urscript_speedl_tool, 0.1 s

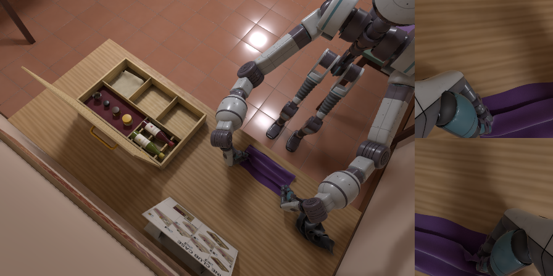R 304 1337 484, 80 52 29, -35 81 -48, 0, tips 21 49 154, 30 63 155, 5 61 155. L 509 1339 311, 10 54 83, 35 -80 48, 0, tips 21 -49 154, 30 -64 155, 6 -62 154. Base. Camera 2197, 7 91 40, 100 -8 0

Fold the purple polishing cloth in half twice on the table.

speedl(in_tool([0.003, 0.006, -0.002, 0.00, 0.00, 0.00]), a=5) # right
rq_move(255) # right
set_thumb([0.000, 0.000, 0.000]) # right
set_index([0.000, 0.000, 0.000]) # right
set_middle([0.000, 0.000, 0.000]) # right
speedl(in_tool([-0.001, -0.002, -0.004, -0.02, 0.01, 0.01]), a=5) # left
rq_move(255) # left
set_thumb([0.000, 0.000, 0.000]) # left
set_index([0.000, 0.000, 0.000]) # left
set_middle([0.000, 0.000, 0.000]) # left
set_base([0.000, 0.000, 0.00])
